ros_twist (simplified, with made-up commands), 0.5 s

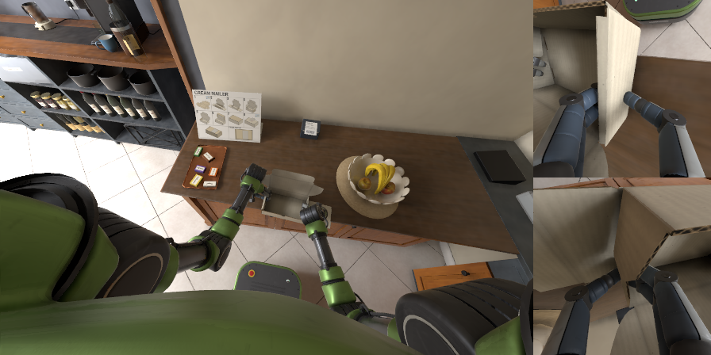R 482 -137 32, 51 24 -83, -7 97 24, 0, tips 0 -6 144, 12 6 146, -12 8 146. L 494 91 35, -3 -45 -89, 5 89 -45, 4, tips 0 9 141, 12 -12 144, -12 -12 144. Base. Camera 99 12 924, 50 9 -86, 18 -98 0

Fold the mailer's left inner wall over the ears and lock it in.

right_twist: {linear: {x: 0.000, y: 0.000, z: 0.000}, angular: {x: 0.00, y: 0.00, z: 0.00}}
right_gripper: {position: 0.000}
right_thumb: {thumb_x: 0.000, thumb_y: -0.002, thumb_z: 0.002}
right_index: {index_x: 0.000, index_y: 0.000, index_z: 0.000}
right_middle: {middle_x: 0.000, middle_y: 0.000, middle_z: 0.000}
left_twist: {linear: {x: 0.000, y: 0.000, z: -0.015}, angular: {x: 0.30, y: -0.02, z: 0.00}}
left_gripper: {position: 0.000}
left_thumb: {thumb_x: 0.000, thumb_y: 0.000, thumb_z: 0.000}
left_index: {index_x: 0.000, index_y: 0.000, index_z: 0.000}
left_middle: {middle_x: 0.000, middle_y: 0.000, middle_z: 0.000}
cmd_vel: {linear: {x: 0.000, y: 0.000}, angular: {z: 0.000}}
